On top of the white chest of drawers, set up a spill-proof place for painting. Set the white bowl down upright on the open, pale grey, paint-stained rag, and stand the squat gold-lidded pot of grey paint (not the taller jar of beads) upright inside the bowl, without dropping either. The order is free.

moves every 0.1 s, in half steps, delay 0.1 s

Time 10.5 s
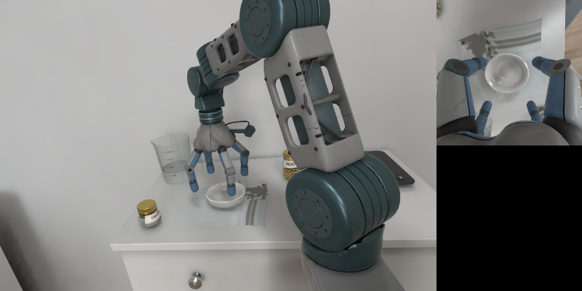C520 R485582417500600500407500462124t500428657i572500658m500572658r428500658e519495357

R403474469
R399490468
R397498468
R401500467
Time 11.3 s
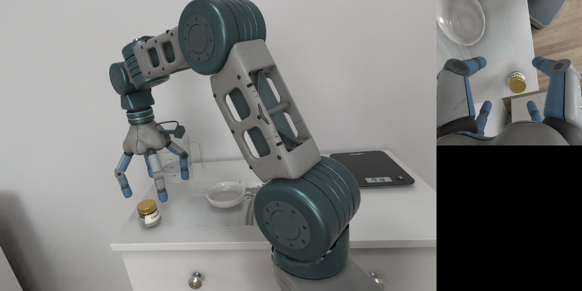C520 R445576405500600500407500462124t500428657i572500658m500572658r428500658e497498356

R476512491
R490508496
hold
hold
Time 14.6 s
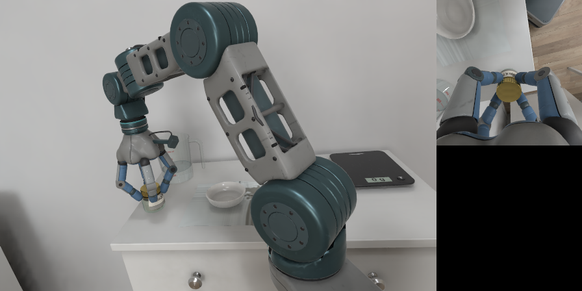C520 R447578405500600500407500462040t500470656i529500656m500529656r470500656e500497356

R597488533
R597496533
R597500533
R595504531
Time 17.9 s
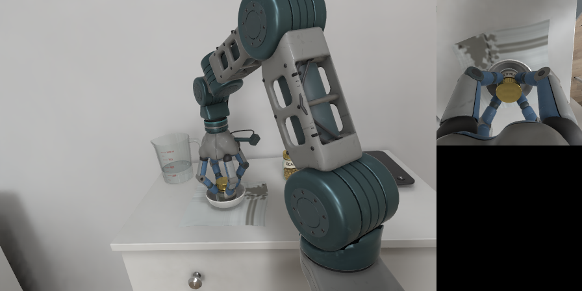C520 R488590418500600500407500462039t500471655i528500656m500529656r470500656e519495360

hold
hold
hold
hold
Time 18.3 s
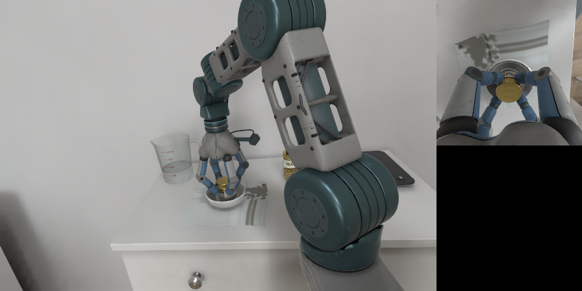C520 R488590418500600500407500462039t500471655i528500656m500529656r470500656e519496360

hold
Rt500505498i492499497m500491496r509499496
Rt500499500i501500500m500501500r499500500
Rt500498500i502500500m500502500r498500500
Rt500496500i504500500m500504500r496500500
Rt500489501i511500501m500511501r489500501
Rt500483501i519500501m500518501r483500501
Rt500486501i515500501m500515501
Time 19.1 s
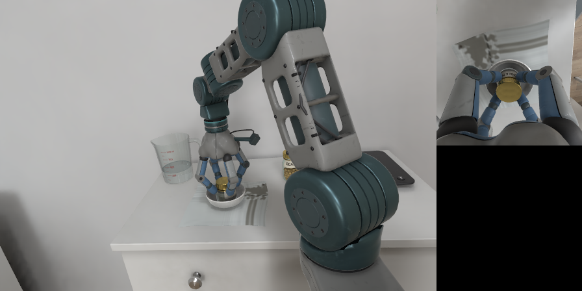C520 R488590418500600500407500462050t500465656i534500656m500534656r465500656e519496360

Rt500492501
hold
hold
R502492500i501500500
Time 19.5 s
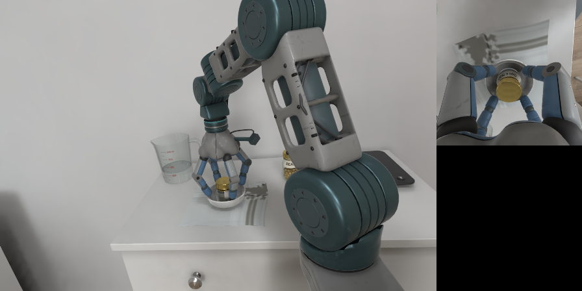C520 R488590418500600500407500462079t500451657i548500657m500548657r451500657e519496360

R500482500
R500462500
R500442498
R500424498
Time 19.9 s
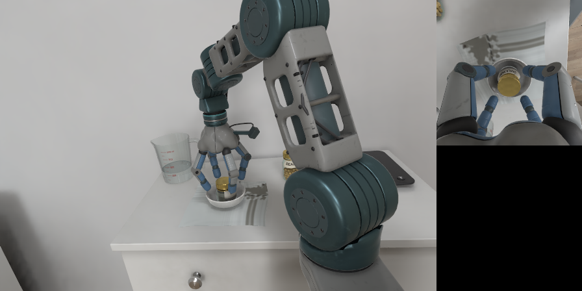C520 R488584418500600500407500462079t500451657i549500657m500549657r451500657e520495358

R500416500
R500422502
R500436502
R500452500
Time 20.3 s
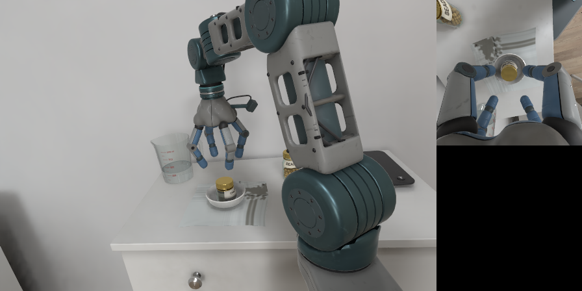C520 R489566418500600500407500462079t500451657i549500657m500549657r451500657e521493354

R498468500
R500482500
hold
hold
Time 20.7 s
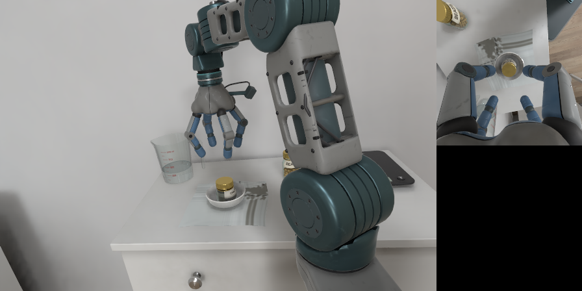C520 R489561418500600500407500462079t500451657i549500657m500549657r451500657e521493354

R500500500
hold
hold
hold
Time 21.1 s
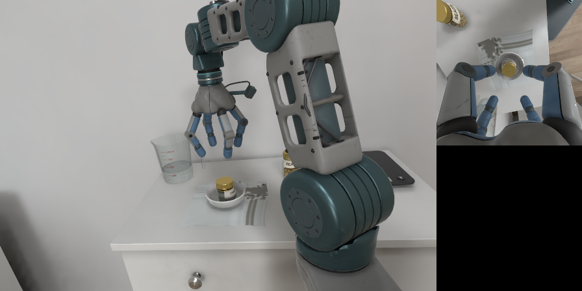C520 R489561418500600500407500462079t500451657i549500657m500549657r451500657e521493354

hold
hold
hold
hold
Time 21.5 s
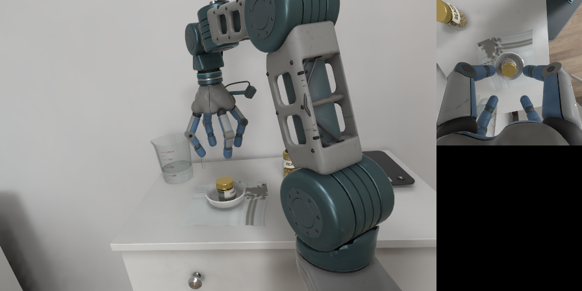C520 R489561418500600500407500462079t500451657i549500657m500549657r451500657e521493354

done
